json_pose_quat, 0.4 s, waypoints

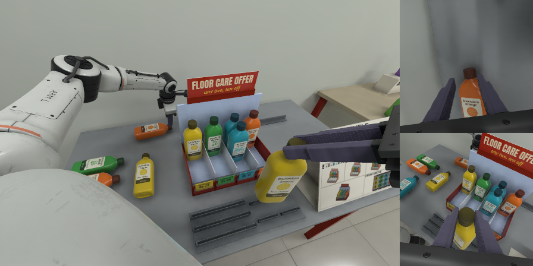R 412 20 372, 15 72 -68, 98 -20 0, 32. L 581 573 91, 19 31 -93, -53 -76 -37, 46. Base. Head 36 42. Camera 138 49 592, 60 44 -67, 59 -81 0
{"right": {"position": [0.412, 0.020, 0.372], "rotation": [0.251, -0.711, -0.579, -0.310], "gripper": 0.032}, "left": {"position": [0.581, 0.573, 0.091], "rotation": [0.181, -0.937, 0.294, -0.046], "gripper": 0.046}, "base": [0.000, 0.000, 0.000], "head": [0.628, 0.733]}

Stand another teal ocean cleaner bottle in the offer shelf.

{"right": {"position": [0.388, 0.171, 0.340], "rotation": [0.280, -0.651, -0.645, -0.286], "gripper": 0.000}, "head": [0.627, 0.733]}
